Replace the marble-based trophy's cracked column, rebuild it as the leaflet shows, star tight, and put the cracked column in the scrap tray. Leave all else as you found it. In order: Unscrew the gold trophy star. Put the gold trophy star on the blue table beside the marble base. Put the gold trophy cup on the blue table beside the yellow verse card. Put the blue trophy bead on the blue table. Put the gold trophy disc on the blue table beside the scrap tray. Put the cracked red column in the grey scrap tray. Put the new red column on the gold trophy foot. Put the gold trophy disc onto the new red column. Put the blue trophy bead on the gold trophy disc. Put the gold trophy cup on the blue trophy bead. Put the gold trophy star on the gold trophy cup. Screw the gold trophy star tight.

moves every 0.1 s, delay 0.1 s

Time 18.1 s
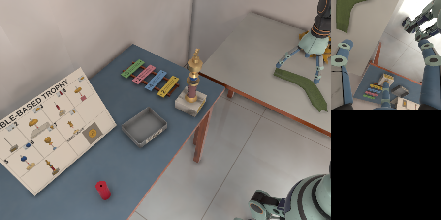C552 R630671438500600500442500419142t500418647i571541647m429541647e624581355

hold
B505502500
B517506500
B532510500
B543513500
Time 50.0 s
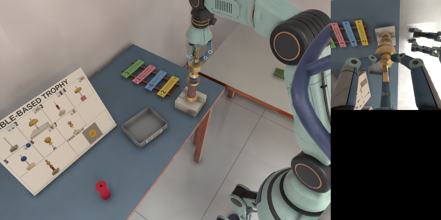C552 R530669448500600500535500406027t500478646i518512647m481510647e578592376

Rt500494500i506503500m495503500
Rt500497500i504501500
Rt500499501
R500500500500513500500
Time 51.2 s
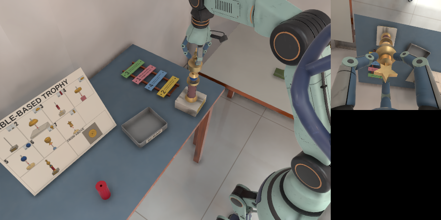C552 R530669448500600501409501460038t500473647i523513647m477513646e578592376

R500500500500555500500
R500500500500556501500
R500500500500556501500
R500500500500556500500
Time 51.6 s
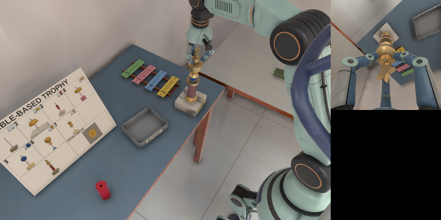C552 R530669447500600501409500542038t500473647i523513647m477513646e578592376

R500500500499555500500
R500500500500555500500
R500500500500555500500
R500500500500555500500
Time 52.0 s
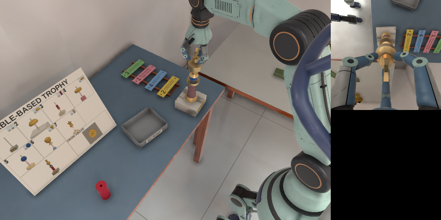C552 R530669447500600500472500596038t500473647i523513647m477513646e578592376

R500500500500555500500
R500500500500556500500
R501500500500555500500
R501500500501556500500
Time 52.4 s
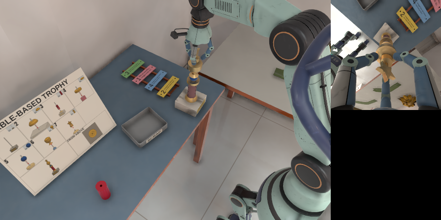C552 R530669447500600499553500585038t500473647i523513647m477513646e578592376

R500500500501555500500
R499499500500555500500
R500500500500556500500
R500500500500555500500
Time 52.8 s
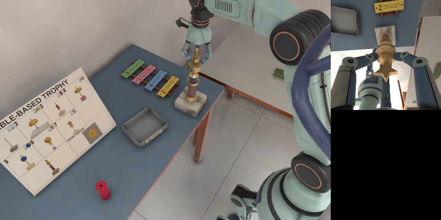C552 R530669448500600500599500516038t500473647i523513647m477513647e578592376

R500500500500555500500
R500500500500543500500t500511500i491495500m510495500
R500500500500521500500t500504499i496498499m504498499
Rt500504500i497498500m503498500
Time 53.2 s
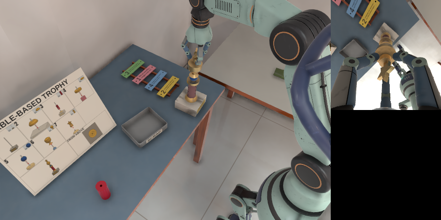C552 R530669448500600500590500457027t500479647i519511647m482511647e578592376

Rt500501500i495497500m504497500
Rt500500501i496498500m503498500
Rt500500499m504498500
R500500500500487500500t500505498i495497498m505498498
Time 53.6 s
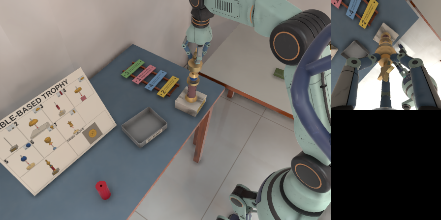C552 R530668448500600500590500457026t500478647i517510647m483510647e578592376

R500500500500465500500t500511495i489494494m511494494
R500500500500450500500t500515494i484490490m517491490
R500500500500445500500
R500500500500444500500
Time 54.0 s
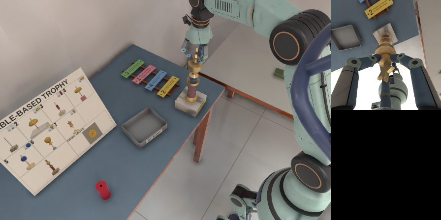C552 R530669448500600500597500522022t500480646i516510646m484509646e578592376

R500500500500445500500i485489491m515492492
R500499500500445500500
R500499500500445500500
R500500500500445500500
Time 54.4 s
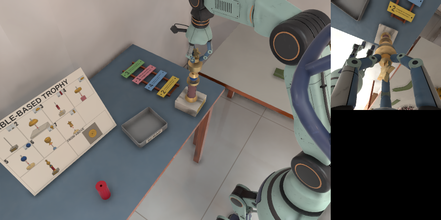C552 R530669448500600500548500588022t500480646i516510646m484509646e578592376

R500500499500444500500
R500499499500444500500
R500499500499445500500
R500500500499445500500
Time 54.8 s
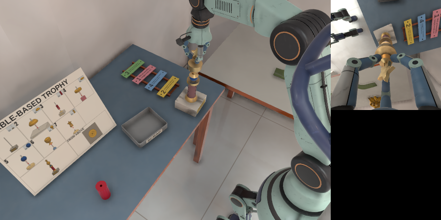C552 R530669448500600500466500594022t500481646i516510646m484509646e578592376

R500499499500445500500
R500499499500444500500
R500499499500445500500
R501499499500445500500
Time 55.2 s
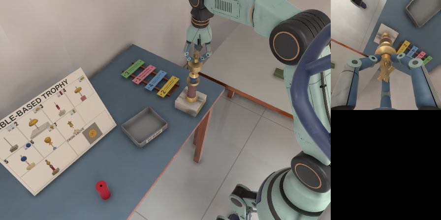C552 R530668448500600500407500537022t500481646i516510646m484509646e578592376

R501499500500444500500t500512495i485488491m516492491
R500500500500444500500
R500500500500445500500
R501500500500445500500
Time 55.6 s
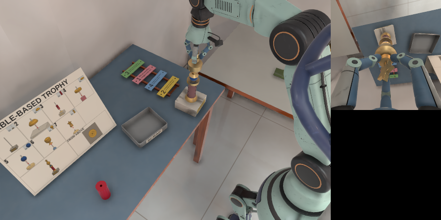C552 R530668448500600500411500455022t500480646i517509646m484509646e578592376

R501500500500445500500
R501500500500445500500
R501500500500444500500
R501500500501444500500
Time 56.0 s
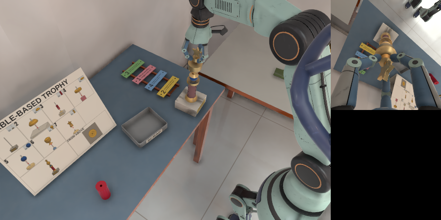C552 R530668448500600500475500403022t500480646i517509646m484509646e578592376

R501500500501445500500
R501499500500457500500
R500497501500479500500
R500497501m514492492
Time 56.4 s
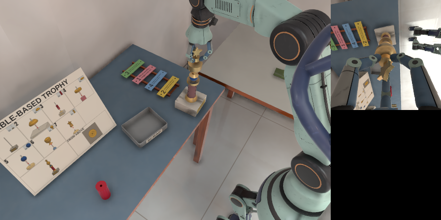C552 R530668448500600500534500406022t500480646i517509646m485509646e578592376

hold
hold
hold
R500492500
R500485499500501500500
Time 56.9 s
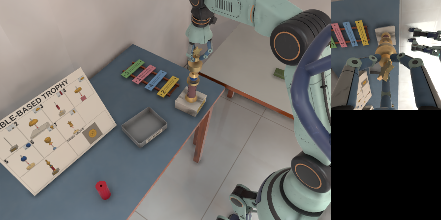C552 R530667448500600500534500406022t500480646i517509646m485509646e578592376

R502480492500506500500
R503476482500512500500
R505476468500518500500
R505483456499523500500t500513494m513492493
